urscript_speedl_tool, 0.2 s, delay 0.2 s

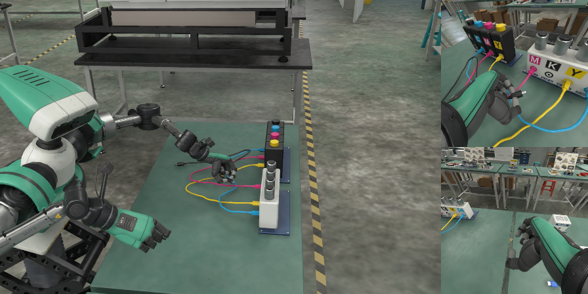R -187 708 858, 18 84 51, 94 0 -34, 19, tips 17 23 106, 17 71 107, 6 44 74, -10 41 66, -22 39 60. L 6 871 1336, 30 88 -37, -72 -4 -70, 2, tips 18 -34 106, 18 -58 108, 6 -45 62, -10 -43 55, -22 -42 50. Base. Camera 1754, -1 48 88, 100 3 0

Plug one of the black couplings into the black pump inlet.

speedl(in_tool([0.000, 0.000, 0.000, 0.00, 0.00, 0.00]), a=5) # right
rq_move(205) # right
set_thumb([0.000, 0.000, 0.000]) # right
set_index([0.000, 0.000, 0.000]) # right
set_middle([0.000, 0.000, 0.000]) # right
set_ring([0.000, 0.000, 0.000]) # right
set_little([0.000, 0.000, 0.000]) # right
speedl(in_tool([0.035, 0.030, 0.043, 0.30, 0.05, -0.61]), a=5) # left
rq_move(255) # left
set_thumb([-0.001, 0.015, 0.010]) # left
set_index([-0.001, -0.010, 0.010]) # left
set_middle([0.000, 0.000, 0.000]) # left
set_ring([0.000, 0.000, 0.000]) # left
set_little([0.000, 0.000, 0.000]) # left
set_base([0.000, 0.000, 0.00])
